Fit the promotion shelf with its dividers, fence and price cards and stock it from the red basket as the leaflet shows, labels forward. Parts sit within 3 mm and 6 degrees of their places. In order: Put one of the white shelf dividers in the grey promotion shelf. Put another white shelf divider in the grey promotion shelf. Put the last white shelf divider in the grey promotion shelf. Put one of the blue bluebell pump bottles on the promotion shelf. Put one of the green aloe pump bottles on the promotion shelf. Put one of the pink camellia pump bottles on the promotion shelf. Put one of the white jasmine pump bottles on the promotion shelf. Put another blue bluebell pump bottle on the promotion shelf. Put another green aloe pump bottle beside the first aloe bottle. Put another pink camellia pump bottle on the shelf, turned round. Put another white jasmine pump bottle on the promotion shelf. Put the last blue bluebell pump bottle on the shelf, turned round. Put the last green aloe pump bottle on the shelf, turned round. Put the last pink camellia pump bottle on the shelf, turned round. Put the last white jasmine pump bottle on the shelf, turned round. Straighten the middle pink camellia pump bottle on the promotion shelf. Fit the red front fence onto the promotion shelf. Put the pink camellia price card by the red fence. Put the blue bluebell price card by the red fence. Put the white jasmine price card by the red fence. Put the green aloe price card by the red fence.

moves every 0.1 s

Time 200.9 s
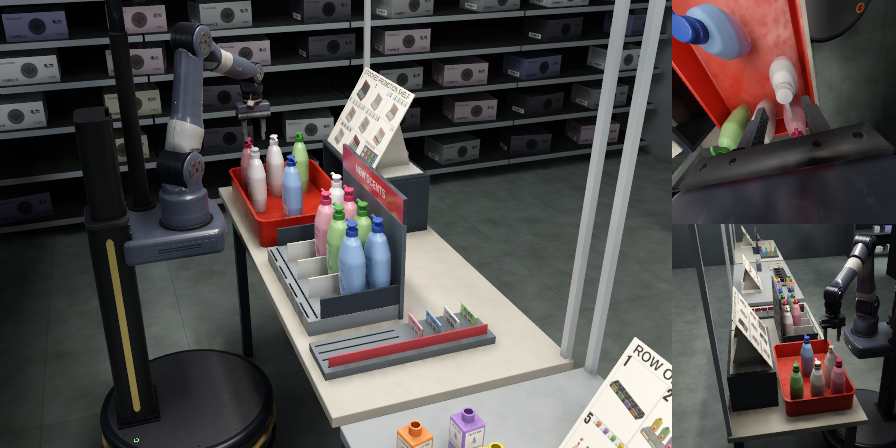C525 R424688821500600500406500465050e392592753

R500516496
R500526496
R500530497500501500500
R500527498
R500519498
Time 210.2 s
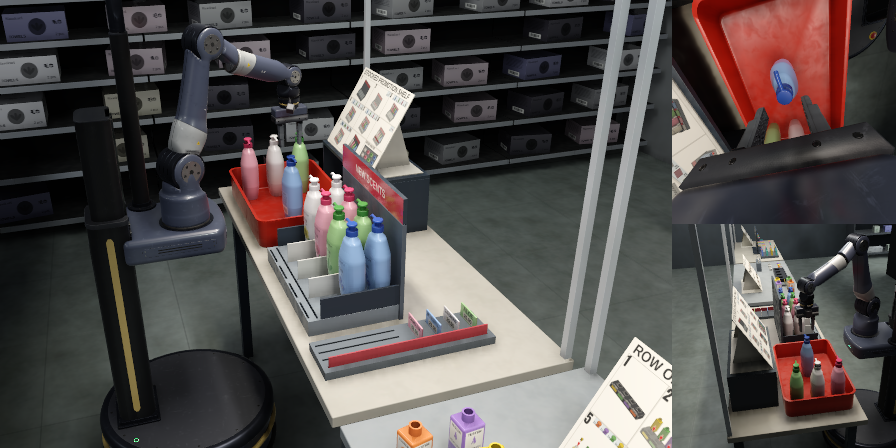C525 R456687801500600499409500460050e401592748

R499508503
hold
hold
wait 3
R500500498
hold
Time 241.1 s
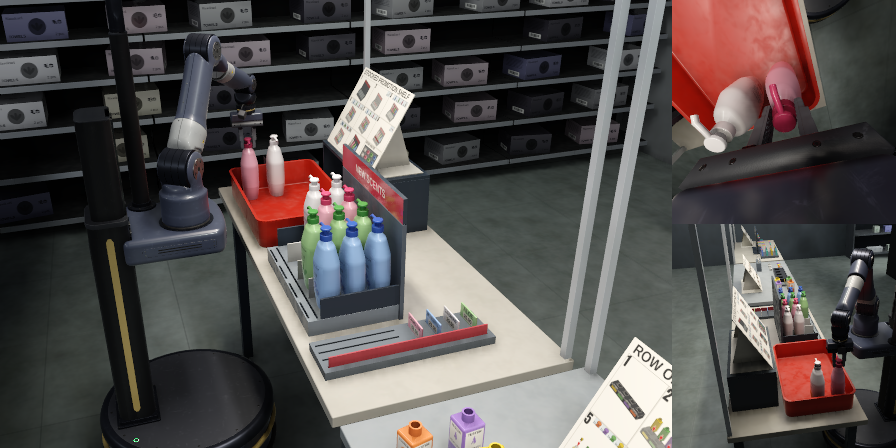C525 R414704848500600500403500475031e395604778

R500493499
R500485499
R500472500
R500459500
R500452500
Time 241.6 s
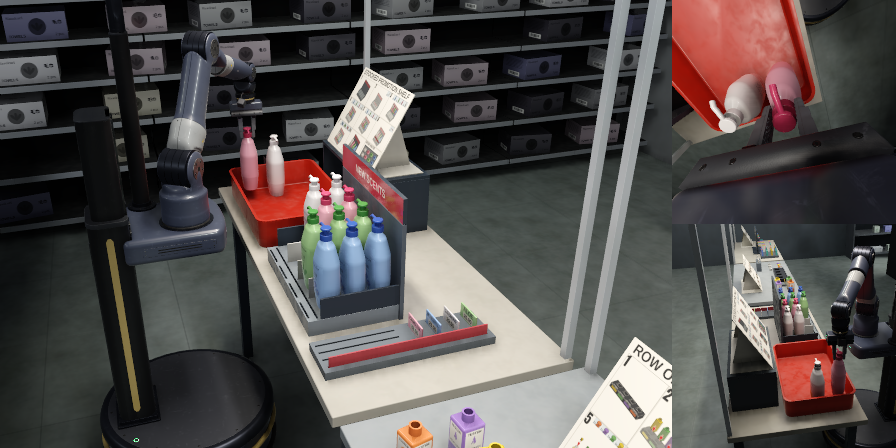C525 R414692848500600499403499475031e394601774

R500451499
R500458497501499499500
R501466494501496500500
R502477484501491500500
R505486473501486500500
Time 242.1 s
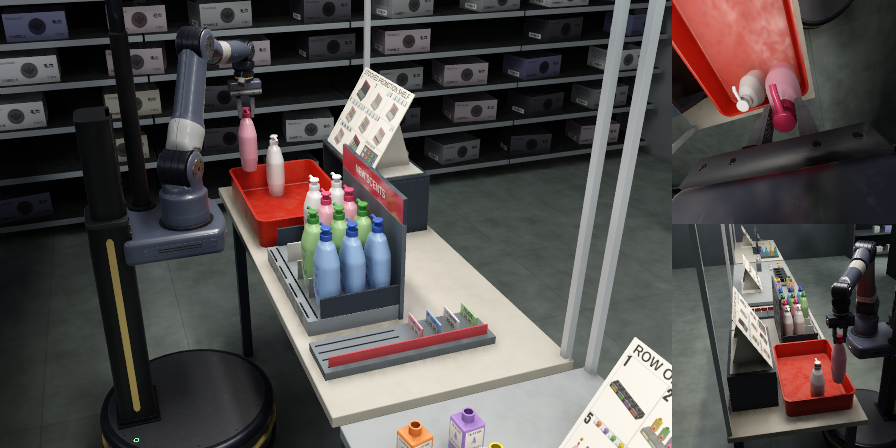C525 R415675843500600500406500465031e392597766

R507492461500480499500
R508496455500476500500
R509497449500473500500
R509497447500472500500
R509498446500471499500
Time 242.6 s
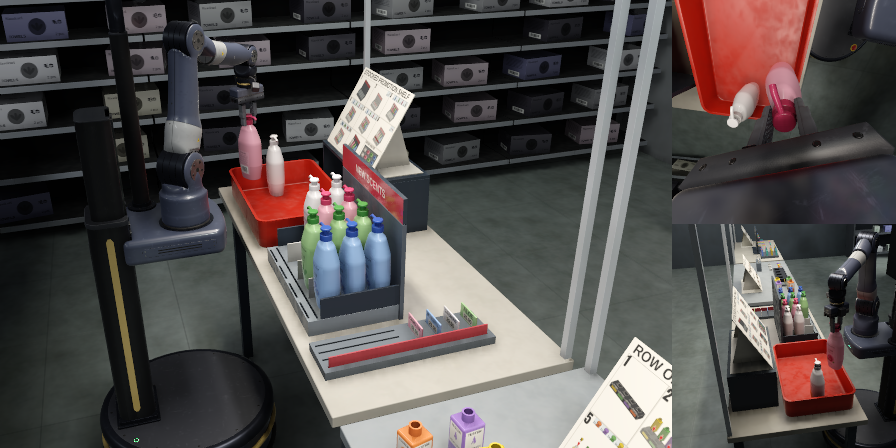C525 R420674818500600501433500426031e388590746

R510498445500470500500
R510498444499470500500
R510498446499470500500
R510497445500470499500
R510497446500471499500
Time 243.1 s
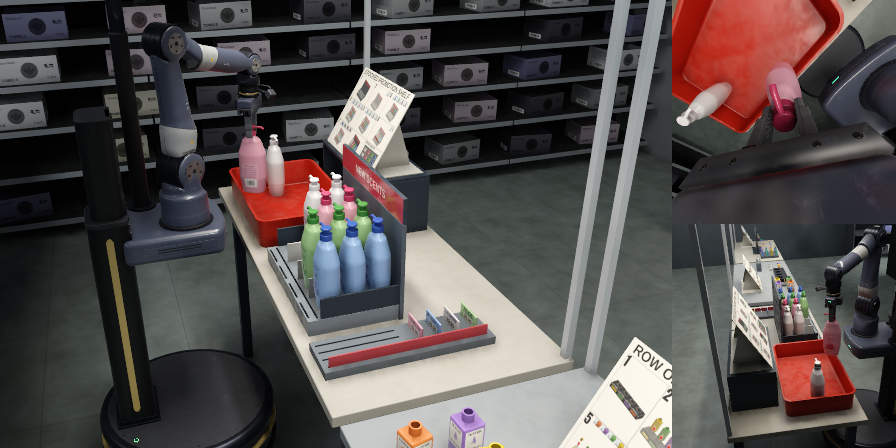C525 R426675788500600501484501401031e379588727

R510498445500470500500
R511498445500470500500
R511498445499470499500
R511498445499470499500
R511498445499470500500
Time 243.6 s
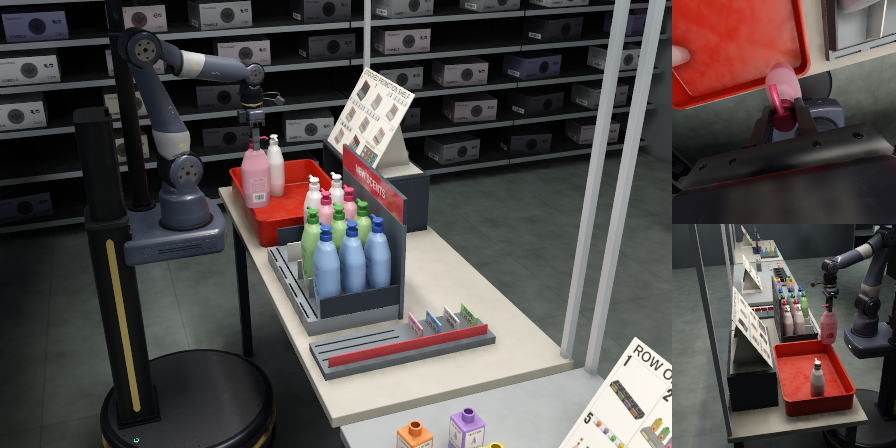C525 R432675759500600501540501408031e365590718

R512498446500470500500
R516498446499470499500
R520497447499470499500
R524496450499470499500
R528496451499470500500
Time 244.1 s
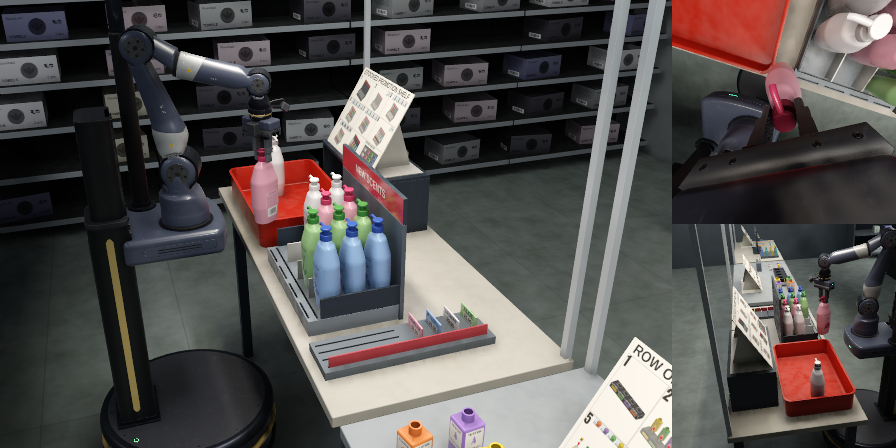C525 R442675731500600501583500445031e361590727

R530497452499471500500
R531497451499470500500
R531497451499470499500
R530497452499470499500
R530497454500471500500
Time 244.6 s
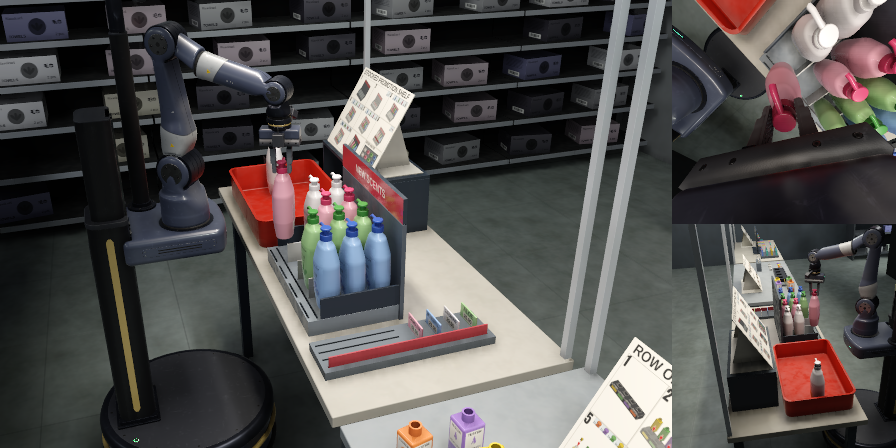C525 R458675706500600500600500498031e380588728

R528498456500473500500
R524503463499477500500
R519509472499482500500
R513517482500489500500
R507523491500495499500
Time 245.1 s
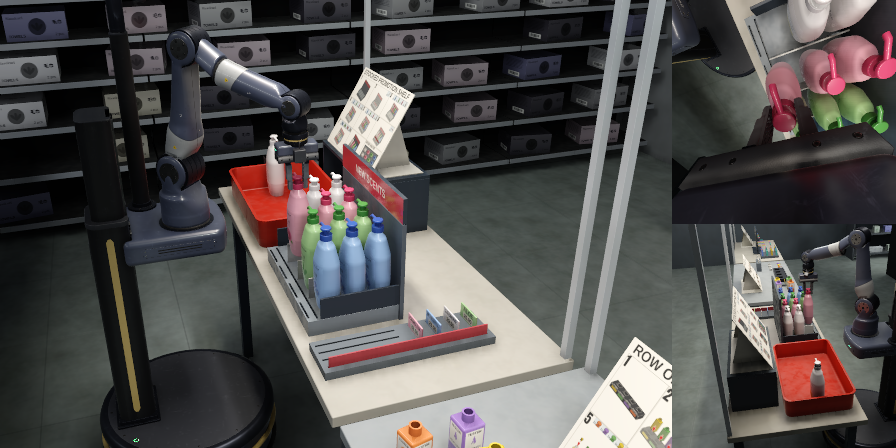C525 R469681690500600500595500531031e397589721

R503520498500498500500
R501514500
R501506500
hold
hold
hold
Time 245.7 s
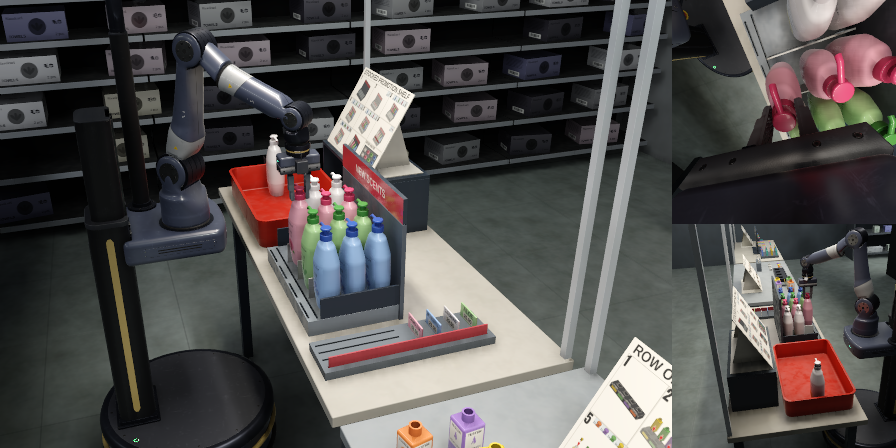C525 R469688690500600500595500532031e401590719

hold
R499497501
hold
R499497501
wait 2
R501503502
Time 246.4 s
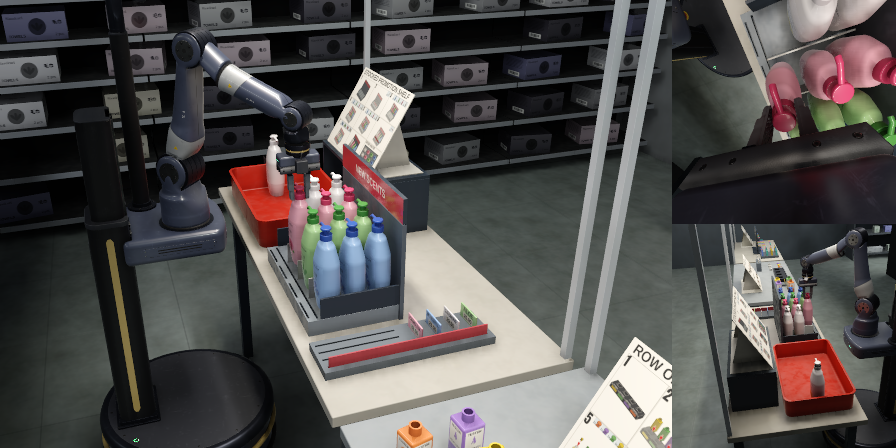C525 R469688690500600500595500532031e401590719

R503508503
R503511503
R502510502
R501509501500499500500
R500510501500499501519
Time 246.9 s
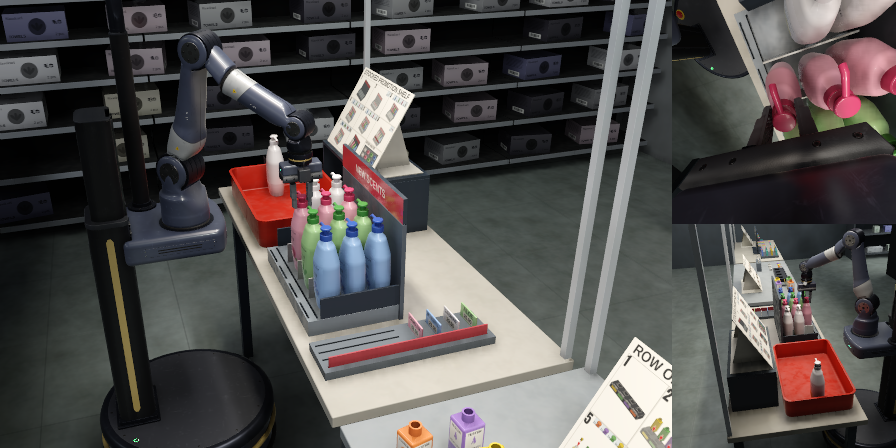C525 R471694692500600500595500532031e405591718

R499506500
hold
hold
hold
hold
R500492500
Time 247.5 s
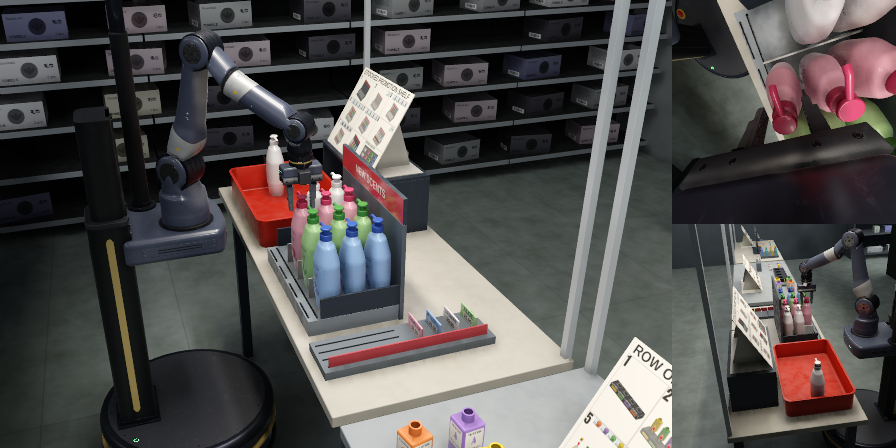C525 R471696692499600500595501532050e406592718

R500483500
R500472501
R500466502
R498472510
R496483521
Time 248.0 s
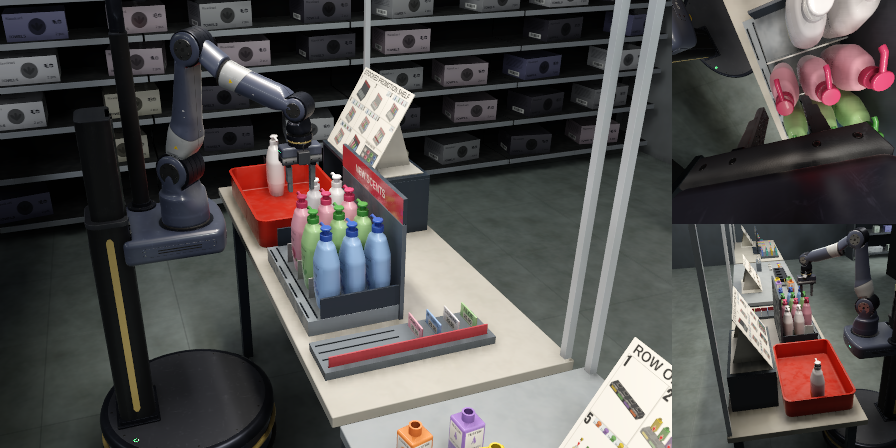C525 R470682693499600500595501532050e399590721

R493492535
R491498546
R490500551
R490501552
R490501553
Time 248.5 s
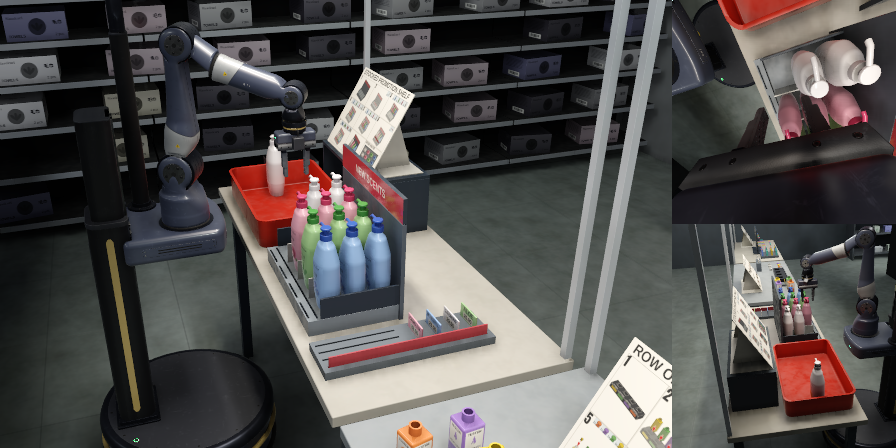C525 R466681717499600499595501532050e390588727

R490501553
R490501554
R490501553
R490501552
R491501552
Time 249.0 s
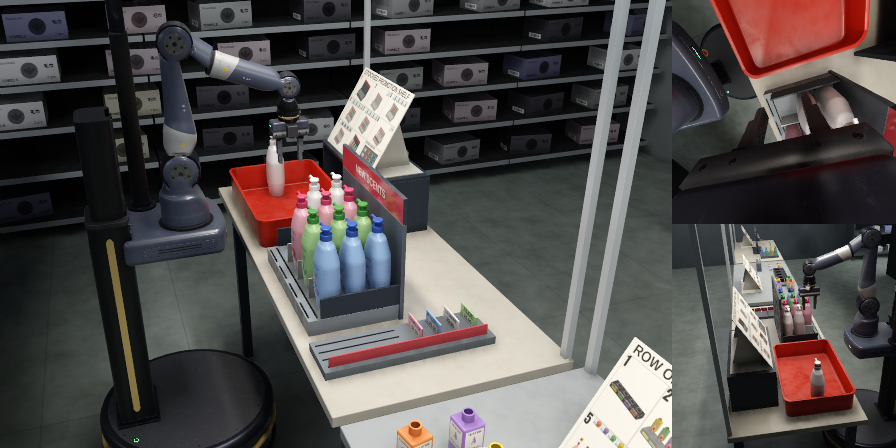C525 R459681749500600499595501532050e385588729

R491501552
R490501553
R490501553
R491501553
R491501553
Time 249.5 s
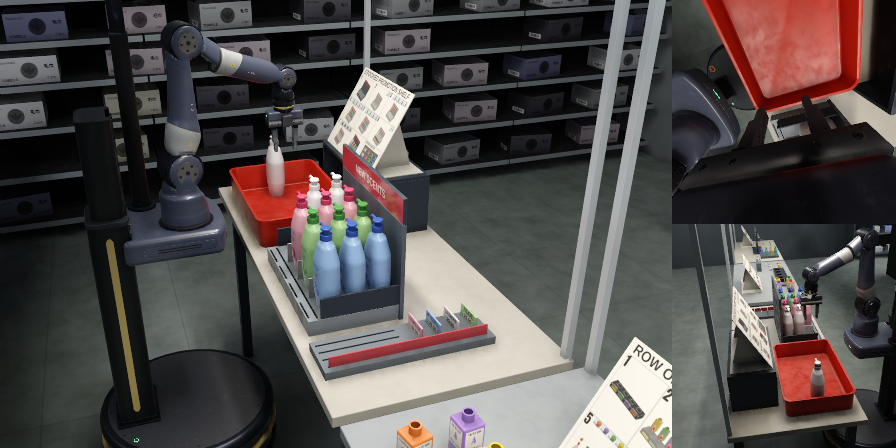C525 R453682778500600499595500532050e390588734

R490501553
R490501552
R491501552
R491501552
R491501553501499500500
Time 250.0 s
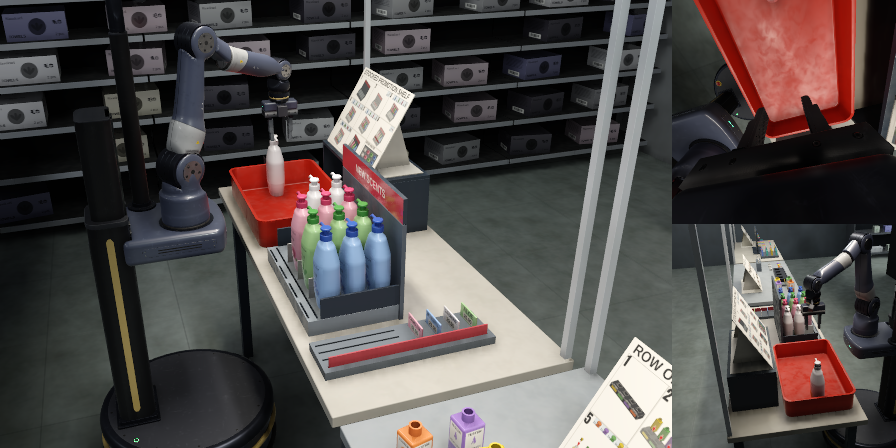C525 R447682806500600499595500533050e397591746

R490501553
R490501552
R490501552
R491501552
R491501551
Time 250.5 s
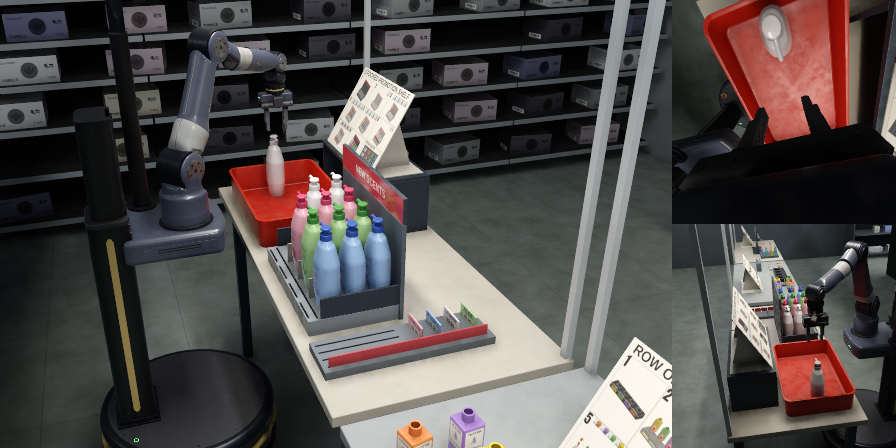C525 R442683832500600499594500533050e402598764

R491502551
R491505547
R492508540
R494511526
R497513513
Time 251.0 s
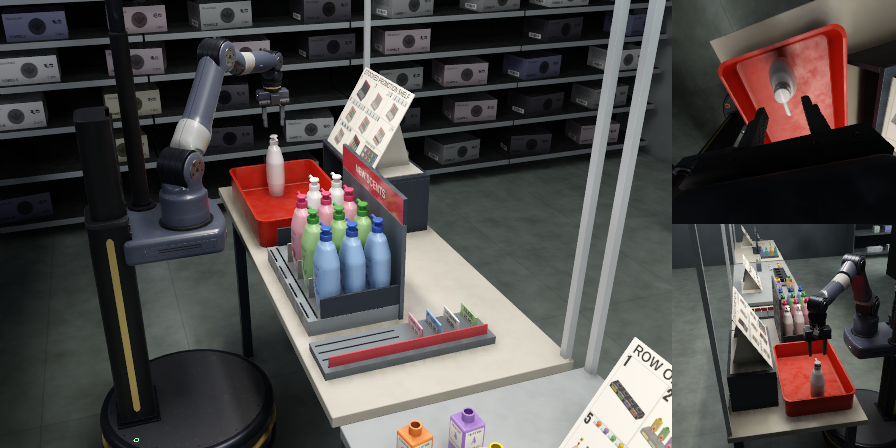C525 R438687856500600500594500533050e404608781

R499508503
hold
R500499499
hold
R500500499
R499507498500499500500
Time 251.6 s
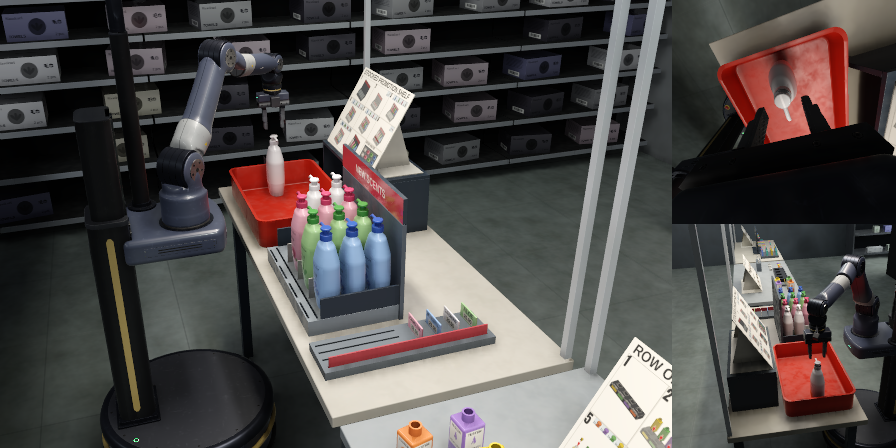C525 R437689857500600500594500533050e405609782

R499516498500498500500
R499524499500498500500
R499529498
R499527498
R500519499
